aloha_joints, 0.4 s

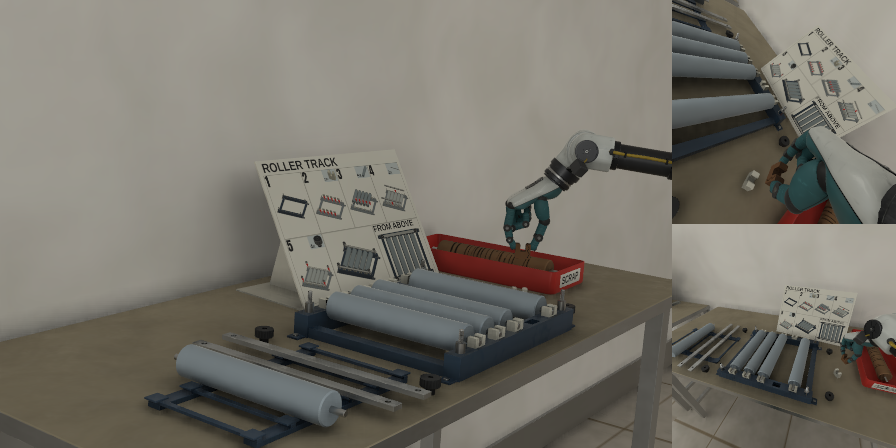R joints 4 59 93 63 -59 -5, 462 -515 119, 0 0 -100, 99 13 0, 13, tips 16 27 124, 16 66 125, 6 45 63, -10 43 56, -22 41 51. Torso joints 428. Base. Camera 348 1508 532, 24 -95 -19, -97 -25 5
[0.076, 1.038, 1.627, 1.097, -1.031, -0.090, 0.14, 0.016, 0.027, 0.124, 0.016, 0.066, 0.125, 0.006, 0.045, 0.063, -0.010, 0.043, 0.056, -0.022, 0.041, 0.051, 0.428, 0.000, 0.000, 0.000]

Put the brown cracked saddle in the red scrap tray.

[0.083, 1.074, 1.451, 1.012, -0.950, 0.081, 0.00, 0.020, 0.060, 0.110, 0.021, 0.032, 0.110, 0.006, 0.045, 0.063, -0.010, 0.043, 0.056, -0.021, 0.041, 0.051, 0.428, 0.000, 0.000, 0.000]
